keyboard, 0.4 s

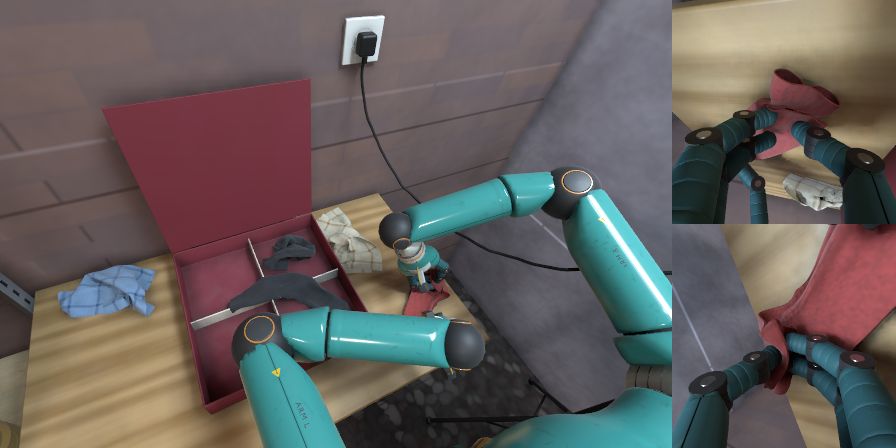R 290 669 415, 56 82 5, -82 57 -7, 1, tips 0 -10 144, 12 8 145, -12 9 146. L 238 685 304, 4 87 49, -95 18 -25, 12, tips 0 15 146, 12 -14 147, -12 -14 146. Base. Camera 1447, 6 75 65, 100 -8 0

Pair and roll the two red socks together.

R> a6 r1 s1 i1 l5 x1 L> z2
